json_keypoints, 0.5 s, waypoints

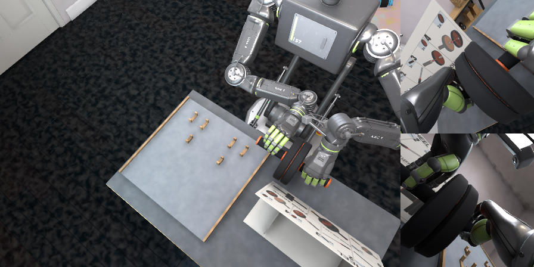R 488 117 123, 78 -11 -62, 63 9 77, 24, tips 15 26 124, 21 65 126, 4 66 125, -13 66 122, -27 63 109. L 485 266 119, -8 11 -99, -100 2 8, 26, tips 16 -26 124, 21 -66 125, 4 -66 125, -13 -65 121, -28 -63 109. Base. Camera 941 250 1156, -30 -34 -89, -62 78 -8
{"right": {"points": [395.2, 130.8, 197.4, 474.5, 115.2, 105.9, 502.3, 119.3, 140.1], "thumb": [15.0, 26.4, 124.3], "index": [21.0, 65.3, 125.6], "middle": [3.9, 66.2, 125.1], "ring": [-12.9, 66.2, 121.7], "little": [-27.4, 62.8, 108.8]}, "left": {"points": [493.8, 252.5, 237.8, 462.1, 266.6, 120.7, 507.5, 265.9, 117.2], "thumb": [16.0, -25.5, 124.2], "index": [21.2, -65.7, 125.2], "middle": [4.5, -66.4, 125.4], "ring": [-12.5, -65.1, 121.2], "little": [-27.8, -62.8, 109.4]}, "base": [0.0, 0.0, 0.000]}

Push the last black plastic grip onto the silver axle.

{"right": {"points": [395.8, 131.9, 176.2, 477.6, 119.3, 88.1, 496.5, 120.7, 110.2], "thumb": [14.8, 59.7, 111.2], "index": [20.3, 46.4, 119.4], "middle": [4.2, 56.3, 121.3], "ring": [-12.2, 60.5, 120.0], "little": [-27.5, 63.1, 108.8]}, "left": {"points": [500.6, 246.0, 218.9, 474.0, 265.8, 102.5, 504.4, 264.8, 99.4], "thumb": [18.6, -59.6, 111.1], "index": [20.1, -46.5, 118.2], "middle": [4.7, -57.3, 122.3], "ring": [-12.2, -60.4, 119.6], "little": [-27.7, -62.7, 109.4]}, "base": [0.0, -0.2, 0.000]}
